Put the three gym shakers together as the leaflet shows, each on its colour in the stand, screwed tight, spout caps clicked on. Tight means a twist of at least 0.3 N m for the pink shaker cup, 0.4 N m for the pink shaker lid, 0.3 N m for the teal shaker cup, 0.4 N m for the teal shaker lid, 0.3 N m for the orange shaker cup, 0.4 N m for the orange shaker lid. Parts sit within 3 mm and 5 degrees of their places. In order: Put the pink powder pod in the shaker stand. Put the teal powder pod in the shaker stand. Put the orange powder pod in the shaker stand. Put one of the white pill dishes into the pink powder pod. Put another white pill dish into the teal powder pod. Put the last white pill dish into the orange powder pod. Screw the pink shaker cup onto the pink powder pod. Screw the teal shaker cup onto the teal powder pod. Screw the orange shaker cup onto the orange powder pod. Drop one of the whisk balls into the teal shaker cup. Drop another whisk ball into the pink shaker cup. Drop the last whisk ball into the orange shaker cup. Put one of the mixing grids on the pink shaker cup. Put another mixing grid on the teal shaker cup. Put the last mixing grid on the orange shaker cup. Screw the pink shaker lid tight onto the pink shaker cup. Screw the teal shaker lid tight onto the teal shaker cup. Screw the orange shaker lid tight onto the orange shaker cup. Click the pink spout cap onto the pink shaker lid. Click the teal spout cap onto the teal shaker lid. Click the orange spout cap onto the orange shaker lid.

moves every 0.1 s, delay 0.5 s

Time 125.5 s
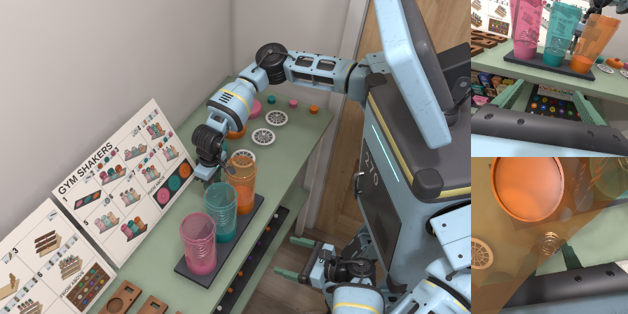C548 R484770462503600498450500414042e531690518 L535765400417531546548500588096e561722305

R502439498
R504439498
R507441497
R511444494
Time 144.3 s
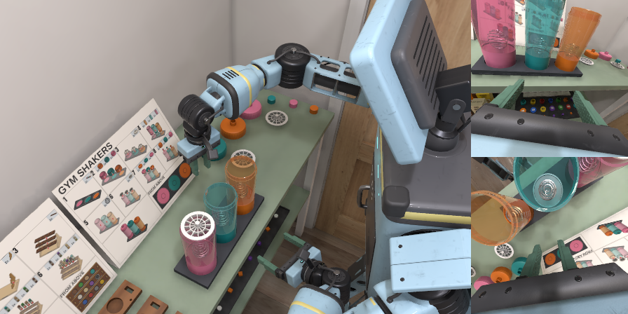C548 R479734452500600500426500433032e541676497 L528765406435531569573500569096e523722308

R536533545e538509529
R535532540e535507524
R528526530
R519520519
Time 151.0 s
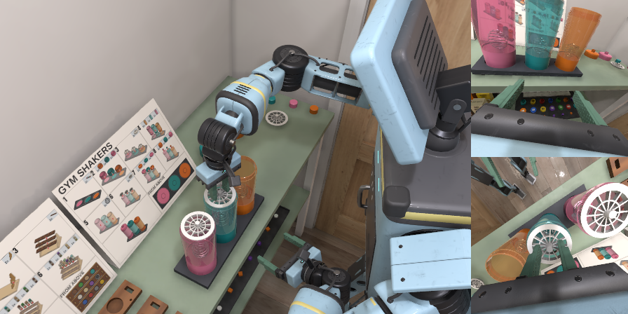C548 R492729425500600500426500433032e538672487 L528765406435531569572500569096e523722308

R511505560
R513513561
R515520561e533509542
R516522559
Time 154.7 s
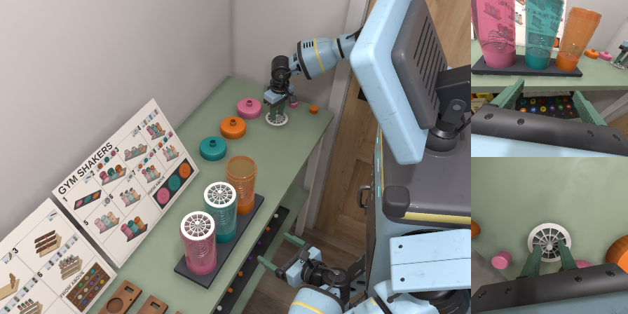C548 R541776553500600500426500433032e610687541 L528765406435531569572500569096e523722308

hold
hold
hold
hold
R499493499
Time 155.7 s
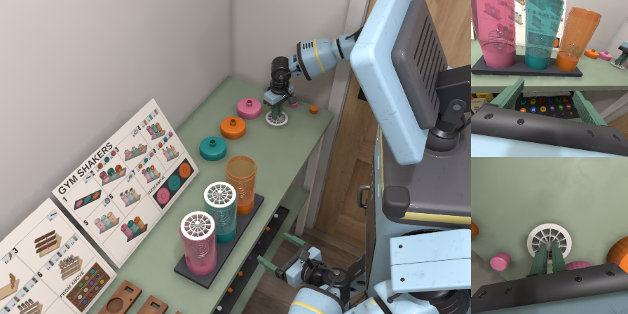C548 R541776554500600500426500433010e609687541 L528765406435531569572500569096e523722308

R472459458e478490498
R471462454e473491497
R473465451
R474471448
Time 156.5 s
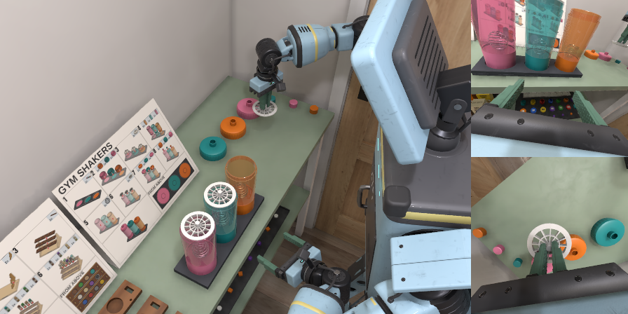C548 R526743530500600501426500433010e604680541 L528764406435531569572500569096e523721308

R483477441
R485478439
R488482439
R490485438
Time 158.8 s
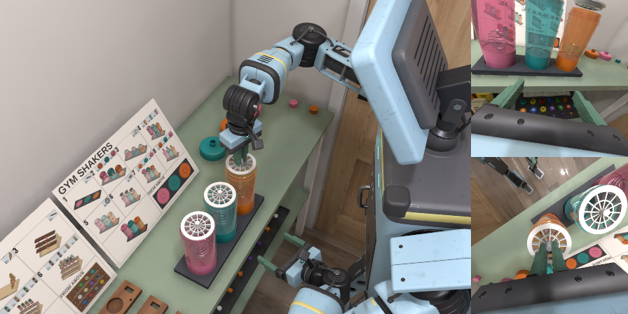C548 R506726451500600500426500433010e552670512 L528765406435531569572500569096e523722308

hold
R500502500500500500540
R500502500500500500540
R500501500500500500540
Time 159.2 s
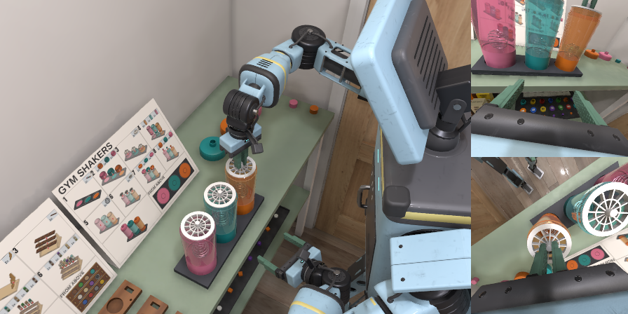C548 R506729451500600500426500433010e552672512 L528765406435531569572500569096e523722308

R500500500500500500540
R500500500500500500540
R500500500500500500540
R500500500500500500538
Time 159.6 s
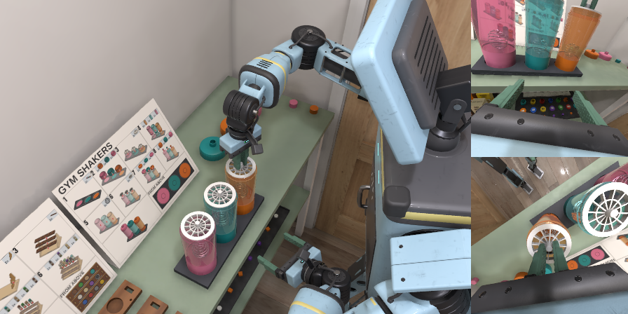C548 R506730451500600500426500433022e552672512 L528765406435531569572500569096e523722308

hold
hold
hold
R500494502 L497500498
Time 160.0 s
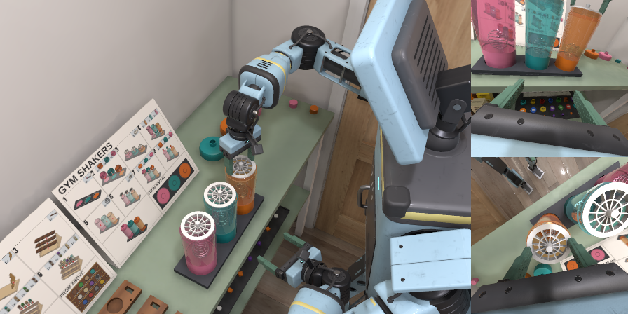C548 R506730451500600500426500433079e552672512 L528765406435531569572500569096e523722308

R500483504500499500500 L491501495
R501477512500496500500 L485501493501499501500
R502477524500493500500 L482502491
R503485540500489500500 L479501490501499501500
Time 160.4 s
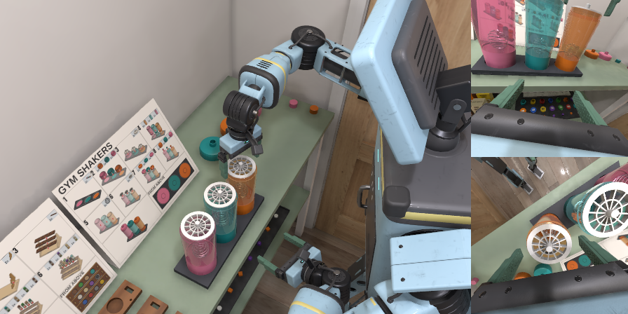C548 R506730451500600500426500433110e552672512 L528765406435531569572500569096e523722308

R504496553500486500500 L476501489501499501500
R505508560500484500500 L474502489501499501500
R506515561500483500500e535509527 L473502488501499502500
R506519561500483500500e533509523 L474502487e506494482
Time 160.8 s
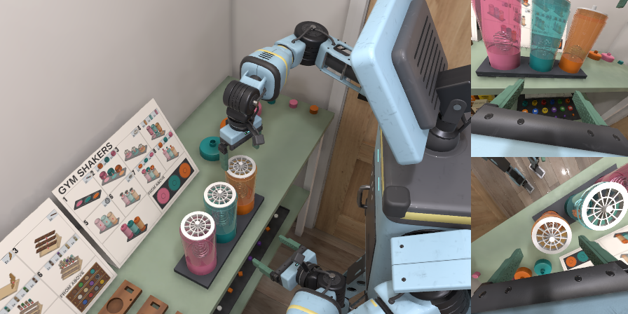C548 R506722454500600501429500430110e554669513 L523765403434530569572500569096e523720305

R505522560500483500500e531511519 L475502487501499501500e508496482
R506526559500484499500e527512515 L475502487502499501500
R505526559501484500500 L473501487502499502500
R505529558501484500500 L475502488
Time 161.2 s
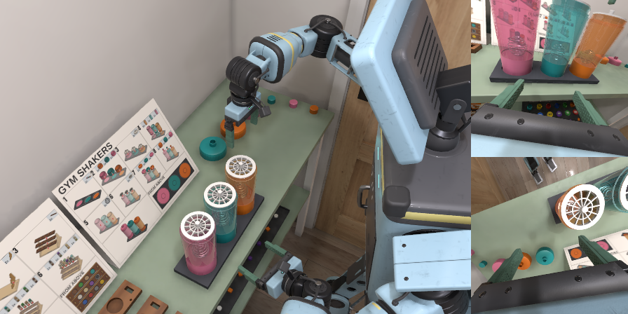C548 R508722477500600500445500416110e566671524 L513766399432528568571500570096e523715299

R505529558500483500500 L478502489501499501500
R505528557500483500500 L482501491
R504528558501484501500 L485501492
R504528557501484501500 L490500495500500501500
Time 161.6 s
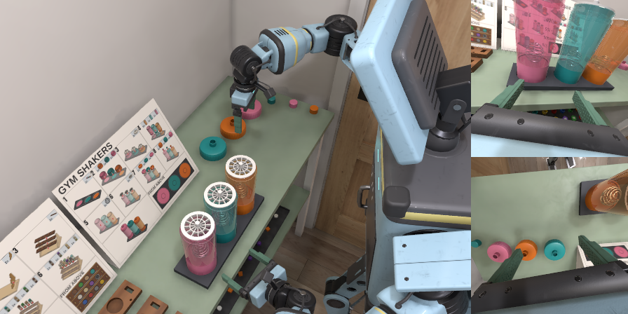C548 R510732503500600500467500406110e579675533 L502766393431525568570500571096e526712292

R504529557500484500500
R504528556500484500500 L499501500
R504527554500485500500
R504523546501487501500e488508495
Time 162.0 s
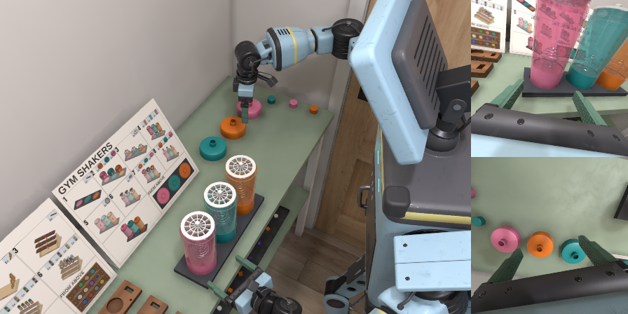C548 R512744528501600500491500400110e587680537 L493767388430523568569500572096e527710289

R502517533501490501500e488506495
R500509519501494501500
R500505507
hold
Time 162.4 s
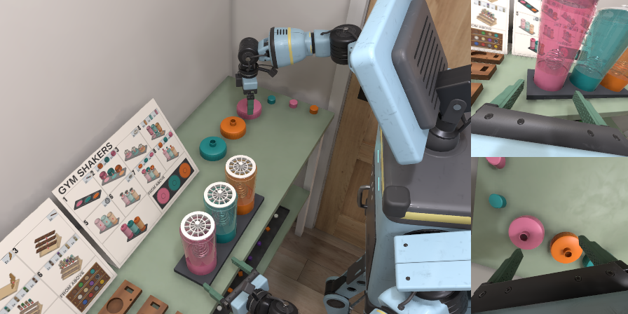C548 R514757553501600500514499401110e587685536 L491767388430523567569500572096e527709288

R500500500500500500500
hold
hold
hold
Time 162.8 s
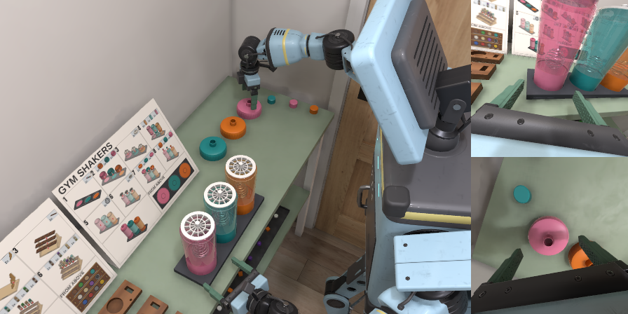C548 R515763565500600500527500404110e583688534 L491767388430523567569500572096e527709288

hold
R500503500 L495501505
R500507500 L489503510
R500516499 L484505516
R500523499 L482506519e488504521
R500526500 L481506519e488503522
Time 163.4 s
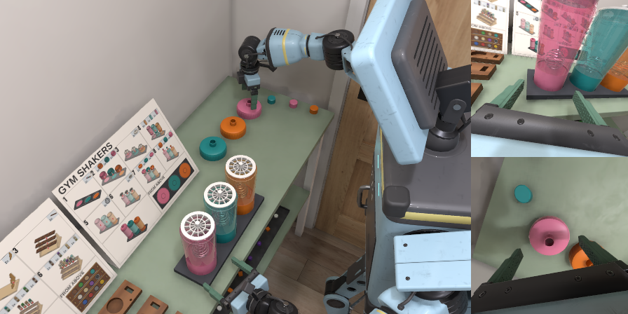C548 R515763565500600500527500404110e583689534 L491767388430523567569500572096e527709288

R501525501 L480506518e491504521
R500515500 L483504515e494503517
R500506500 L488503512e495503513
L494502506e497502507
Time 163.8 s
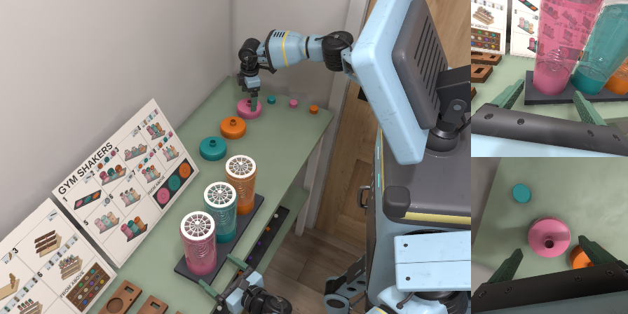C548 R515768565500600500527500404110e581691533 L486769393430523568569500572096e524711295

Le499501503
hold
hold
R501501500500500500475 L501501500501500500476
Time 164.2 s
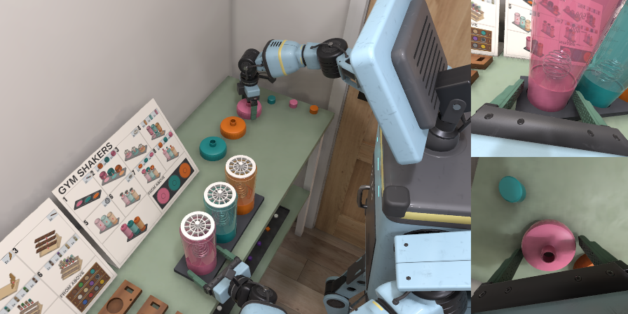C548 R515776565500600500527500404110e579695532 L479771399430522568569500572096e521712301

R500500500
hold
hold
R500498500
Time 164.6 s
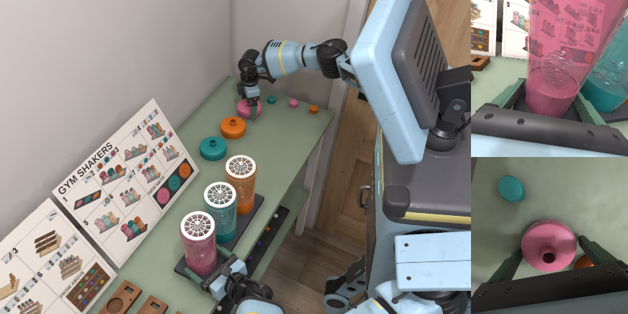C548 R515776565500600500527500404110e579695532 L477771401430523567569500572096e520712302

R500487499500499500500
R499473497500498500500
R496457490500494500500
R492447481500488499500
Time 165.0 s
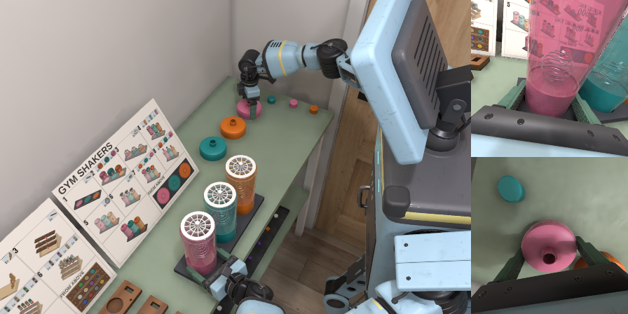C548 R515776565500600500527500404095e579695532 L477771401430522568569500572082e520713302

R487445470500482499500
R483450461499476499500
R481457453499471500500
R479462448499468500500
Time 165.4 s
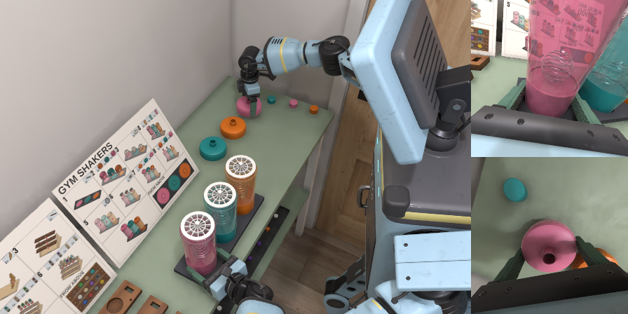C548 R514771565500600500528500404095e581692533 L477771401430522568569500572082e520713302

R479468445500467499500e484485493
R480472442500465499500
R480476439500463500500
R479479439499463500500
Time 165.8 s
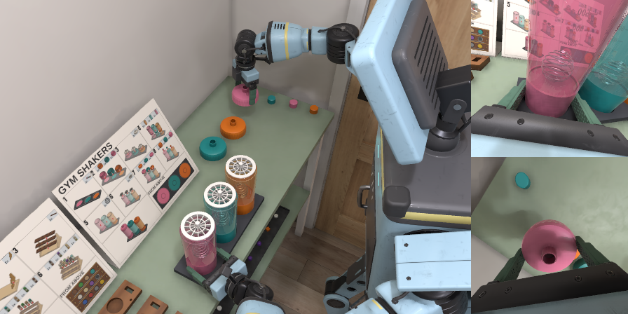C548 R509748553500600500551500414095e584683535 L477771401430522568569500572082e520713302

R480484439499463500500
R481486437500462500500
R483487436500462500500
R484486436500462500500e469490473
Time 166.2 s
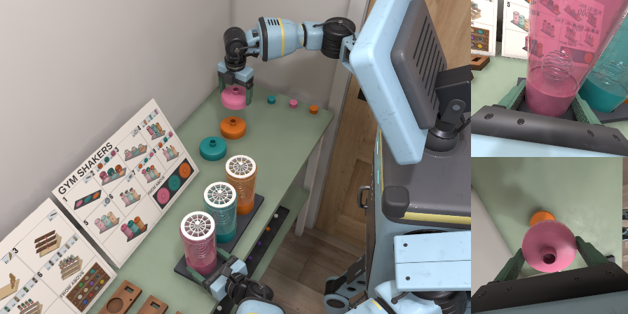C548 R501734529500600500586500449095e578677533 L477771401430522568569500572082e520713302

R484487437499462500500e469490470
R485488437499463500500
R486490435500462500500
R488488434500461500500
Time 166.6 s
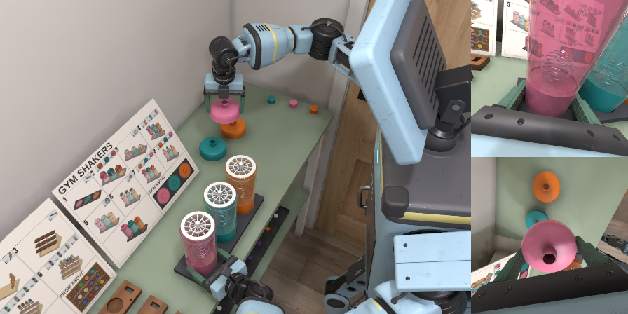C548 R493726503500600500600500504095e566674525 L477771401430522568569500572082e520713302

R488488433500462500500
R489490433500462500500
R491492434500462500500
R493492434499461500500
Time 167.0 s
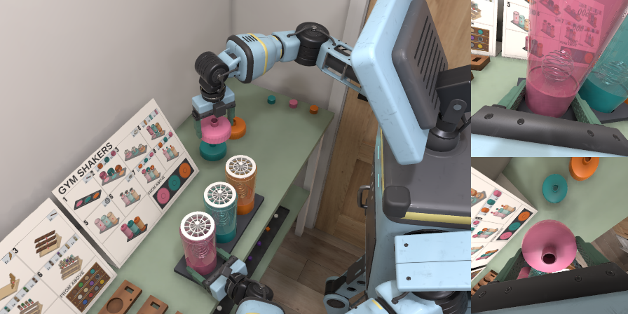C548 R485720471500600500578500562095e550670509 L477771401430522568569500572082e520713302

R495494434499462501500
R495498434500462501500
R496505436500464501500
R497511443500468500500
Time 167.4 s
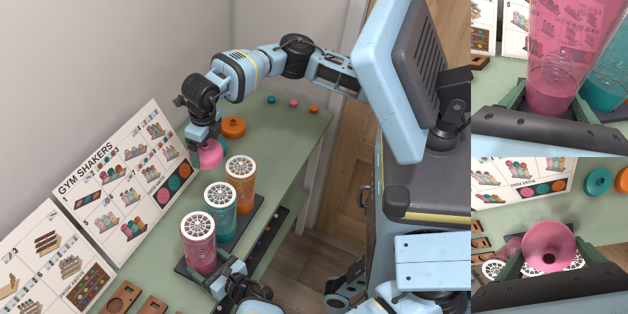C548 R481716446501600501538499592095e541669494 L477771401430522568569500572082e520713302

R498517462500478500500
R499519481500488501500
R500513494
R500505499499499500500
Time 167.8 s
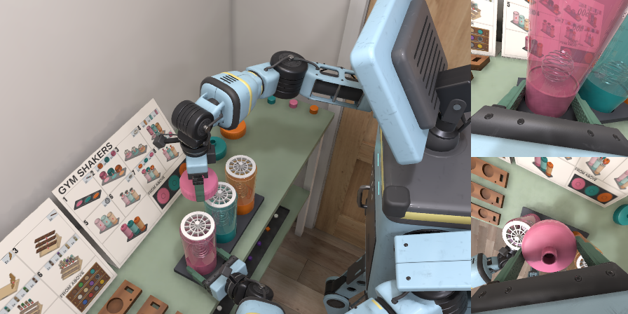C548 R479714418500600500482500598095e534668471 L477771401430522568569500572082e520713302

R500500500
hold
hold
hold
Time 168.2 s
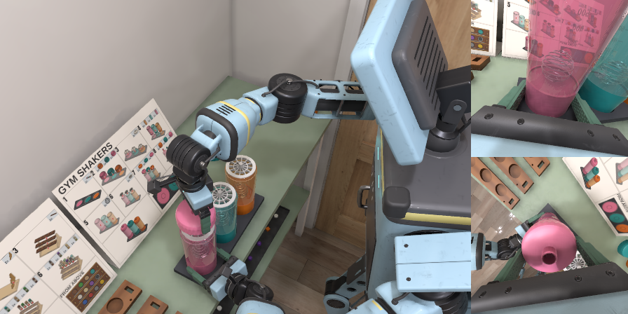C548 R478720400500600501449499586095e533671454 L477771401430522568569500572082e520713302

R501503501500491500500
R501507501500483500500
R501513501500488500500
R500518501500496500500
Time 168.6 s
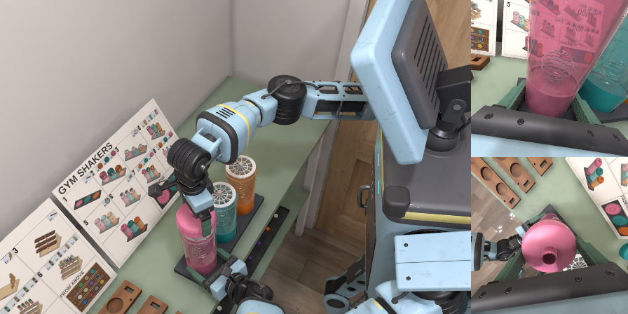C548 R478721400500600500449500586095e533672454 L477771401430522568569500572082e520713302

R500518501
R500513500
R500507500
hold
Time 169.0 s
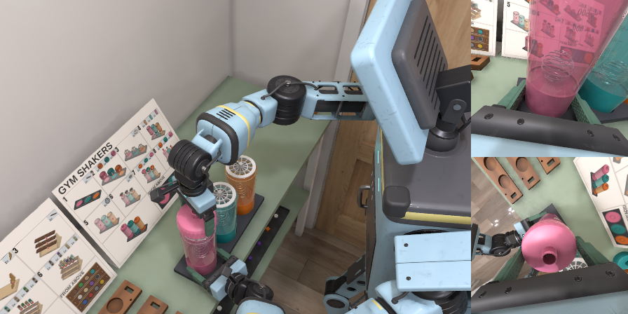C548 R478723400500600500436500577095e532673455 L477771401430522568569500572082e520713302

hold
R500503500500515500500 L500500500500498499500
R500504500500531500500 L500500500500497499500
R500504500501544500500 L499500500500496500500
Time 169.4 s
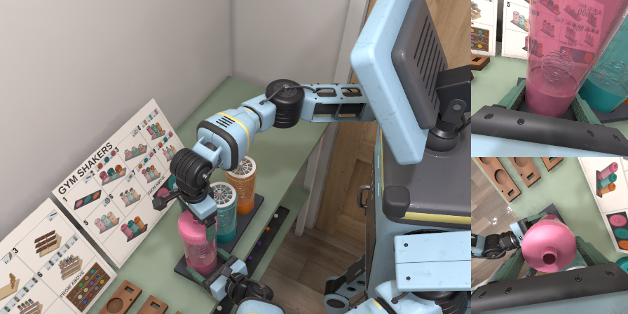C548 R478729400500600500435500576095e532676456 L477771401430522568569500572082e520713302

R500504500501551500500 L499500500500495500500
R500504500500555500500 L499500500500495500500
R500504500500556500500 L499500500499495500500
R499504500501556500500 L499500500500494500500
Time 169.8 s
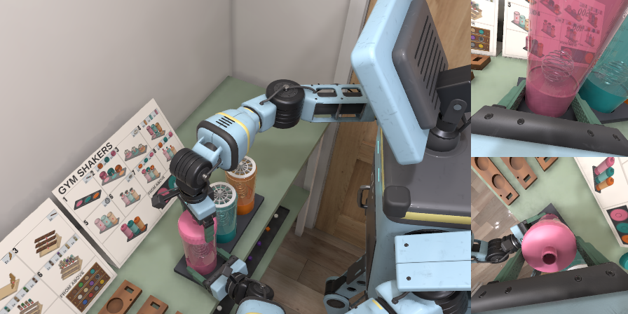C548 R478729400500600500447500585095e532676456 L477771401429522567568500573082e520713303

R499504500501556500500 L499500500500494500500
R500504500500556500500 L499500500500495500500
R500504500500556500500 L500500500500495500500
R500504500500555500500e500497499 L500500500500495500500
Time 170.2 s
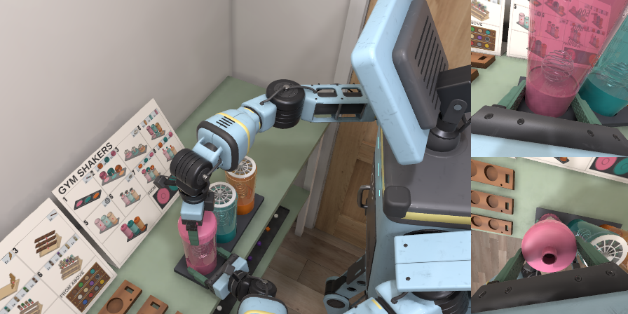C548 R478730400500600500519500598095e532676455 L477771401425522562564500577082e520714304

R500504500500556499500e500497499 L499500500500495500500
R500504501500556499500 L499500500500495500500
R500504501500556500500 L499500500500494500500
R500504500500557500500 L499500500500494500500
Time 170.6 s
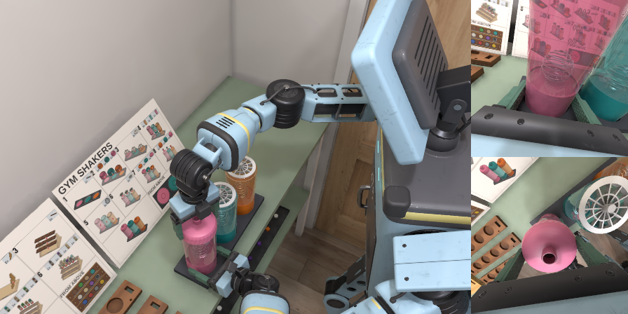C548 R478730400500600500585500553095e532676455 L477771401420522556558500582082e520716306

R499504500500556499500 L499500500500495500500
R499504500500556499500 L499500499500495500500
R500504500500555500500 L499500499500495500500
R500504500500556500500 L499500500500494500500
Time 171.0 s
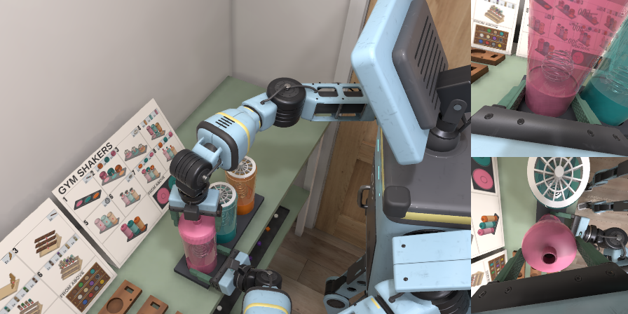C548 R478730400500600500597500474095e532675455 L477771401417522550552500586082e521718308

R500504501500557500500 L499500500500494500500
R500504500500556500500 L499500500500495500500e498502508
R500504500500556500500 L499500500500495500500
R500504500500556500500 L499500500500495500500
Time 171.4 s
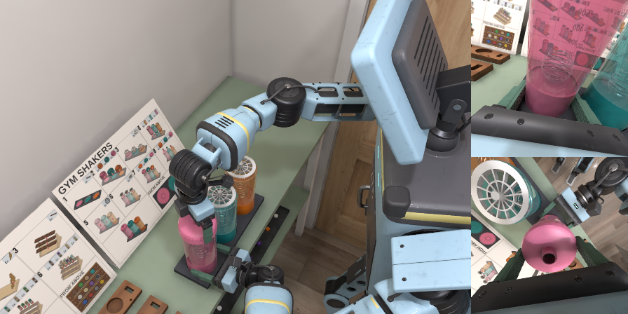C548 R478730400500600500547500412095e532674455 L477771401413522544545500589082e521719310

R500504500500556500500 L499500500500495500500
R501504500500556500500 L500500500500495499500
R501504500500556500500 L500500500500495500500
R500504500500556500500 L499500500500495500500
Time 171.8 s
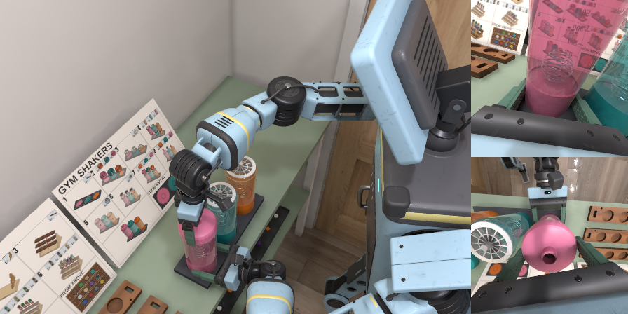C548 R478730400500600500467500405095e532674455 L477771401410522538538500592082e521721313

R500504500500555500500 L499500500500495500500
R500504500500548500500 L499500500500495500500
R500504500500539500500 L500500500500496500500
R500504500500528500500 L500500500500497500500
